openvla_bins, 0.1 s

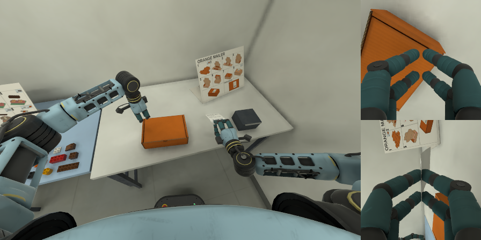R 186 13 579, -13 -61 78, 3 78 62, 0, tips 19 -4 130, 19 6 131, -19 6 130, -19 -4 130. L -198 -12 632, 0 59 81, -61 -64 47, 3, tips 19 10 131, 19 -10 131, -19 -10 131, -19 10 131. Base. Head -4 54. Camera 653, 0 -59 -81

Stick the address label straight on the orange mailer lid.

109 126 127 125 129 128 0 128 128 128 128 128 128 128 128 128 128 128 128 128 128 128 128 128 128 7 128 128 128 128 128 128 128 128 128 128 128 128 128 128 128 128 128
